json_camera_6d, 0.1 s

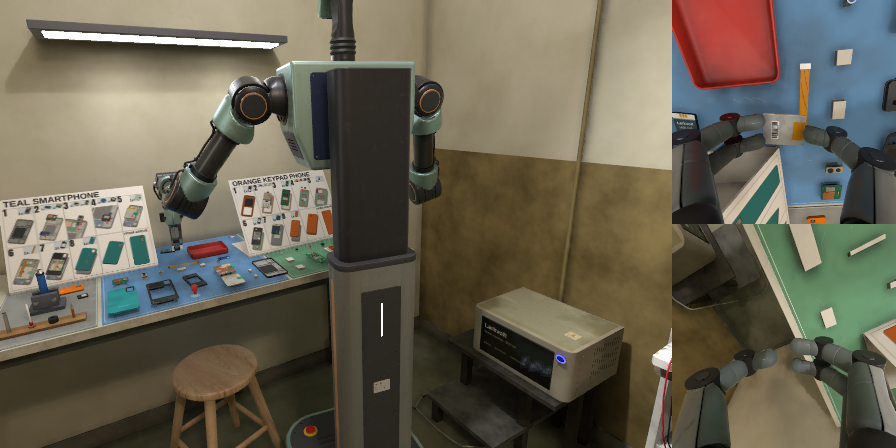R 193 -66 1654, 3 96 27, -99 7 -12, 13, tips 0 -15 130, 12 14 130, -12 15 131. L -559 85 1422, 3 96 28, 37 25 -90, 36, tips 0 27 130, 12 -26 130, -12 -26 130. Base. Camera 511, -3 -96 -27
{"right": {"position": [0.193, -0.066, 1.654], "rotation": [0.137, 0.267, -0.954, -0.990, 0.067, -0.123], "gripper": 0.013, "thumb": [0.000, -0.015, 0.130], "index": [0.012, 0.014, 0.130], "middle": [-0.012, 0.015, 0.131]}, "left": {"position": [-0.559, 0.085, 1.422], "rotation": [0.930, -0.125, 0.344, 0.365, 0.249, -0.897], "gripper": 0.036, "thumb": [0.000, 0.027, 0.130], "index": [0.012, -0.026, 0.130], "middle": [-0.012, -0.026, 0.130]}, "base": [0.000, 0.000, 0.000]}

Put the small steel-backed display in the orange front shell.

{"right": {"position": [0.193, -0.066, 1.654], "rotation": [0.137, 0.267, -0.954, -0.990, 0.065, -0.124], "gripper": 0.013, "thumb": [0.000, -0.015, 0.130], "index": [0.012, 0.015, 0.131], "middle": [-0.012, 0.015, 0.131]}, "left": {"position": [-0.537, 0.085, 1.412], "rotation": [0.895, -0.151, 0.420, 0.445, 0.234, -0.864], "gripper": 0.022, "thumb": [0.000, 0.024, 0.128], "index": [0.012, -0.023, 0.129], "middle": [-0.012, -0.023, 0.130]}, "base": [0.000, 0.000, 0.000]}
